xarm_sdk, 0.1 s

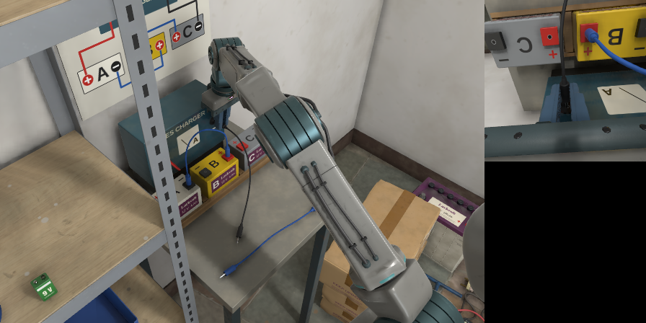R 732 -72 147, 13 3 -99, -17 99 0, 12. Base. Camera -16 404 907, 56 -41 -72, -59 -81 -1
arm.set_servo_cartesian([731.9, -72.0, 146.7, 179.8, 7.8, -170.3])
arm.set_gripper_position(90)
base.move(0.0, 0.0, 0.0)

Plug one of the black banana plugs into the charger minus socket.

arm.set_servo_cartesian([736.2, -71.4, 146.6, 179.9, 7.9, -170.3])
arm.set_gripper_position(0)
base.move(0.1, 0.0, 0.0)
